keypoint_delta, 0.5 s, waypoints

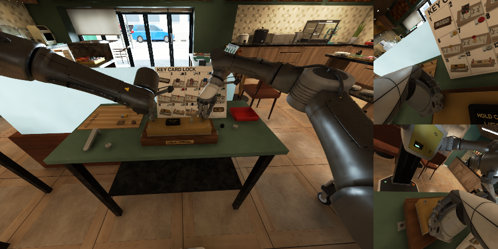R 98 348 523, -1 100 0, -70 -1 -72, 16, tips 16 34 134, 26 66 135, 6 66 135, -11 47 60. L -174 348 509, 1 100 0, 54 0 -84, 17, tips 16 -33 135, 26 -65 136, 7 -66 135, -11 -46 61. Base. Camera 444, 0 62 79, 100 0 0

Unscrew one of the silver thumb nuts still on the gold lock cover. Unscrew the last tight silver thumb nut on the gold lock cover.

R498500501490500490516500507t500514496i498492497m500493497r500499500 L502501499491500515501499486t502481495i498511496m499507497r500501501 B500500500
